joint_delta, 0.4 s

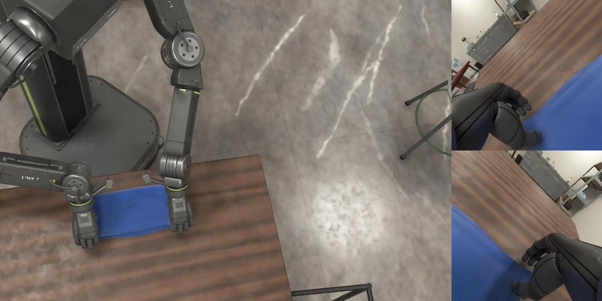R joints -19 48 -14 118 0 -75 81, 366 -366 24, 0 0 -100, 72 -70 0, 35, tips 13 16 104, 17 63 106, 4 63 105, -11 63 103, -23 65 92. L joints 59 -16 -97 40 -131 35 -149, 522 -207 24, 0 0 -100, -71 70 0, 34, tips 13 -16 104, 18 -63 105, 3 -63 105, -11 -63 102, -23 -65 92. Torso joints 732. Camera 730 -595 1597, -12 38 -92, 82 56 12

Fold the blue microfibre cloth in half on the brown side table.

R501504505505507496497501t500499500i500500500m500500500r500500500l500500500 L504499502500504503497499t500500500i500500500m500500500r500500500l500500500
